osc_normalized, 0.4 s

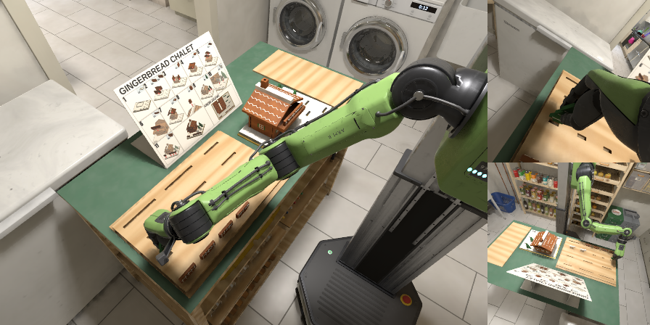R 498 -525 92, 9 0 -100, -2 -100 0, 4, tips 15 34 124, 24 52 126, 7 54 125, -10 41 57. Base. Camera 635 -160 836, -50 -38 -78, -60 80 -1

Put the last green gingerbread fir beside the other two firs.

[0.005, 0.000, 0.267, 0.000, 0.000, 0.000, 1.00, 0.000, 0.000, 0.000, 0.000, 0.000, 0.000, 0.000, 0.000, 0.000, 0.000, 0.000, 0.000, 0.000, 0.000, 0.000]
